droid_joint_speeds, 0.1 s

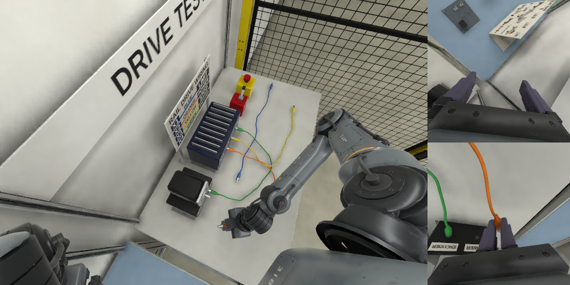R joints 27 56 -102 131 1 -54 47, 190 -102 89, 26 34 -90, -79 62 1, 14. L joints 149 17 -126 134 -73 43 151, 309 216 476, -10 45 -89, 53 77 34, 94. Torso joints 624. Base. Head -46 63. Camera 204 -45 877, 32 -33 -89, -72 -70 0

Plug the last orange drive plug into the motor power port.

[-0.05, -0.26, 0.18, -0.28, 0.29, -0.39, 0.78, 1.00, -0.01, 0.00, 0.00, 0.00, 0.01, -0.01, 0.02, 0.00, 0.005, 0.000, 0.000, 0.00, 0.00, 0.00]
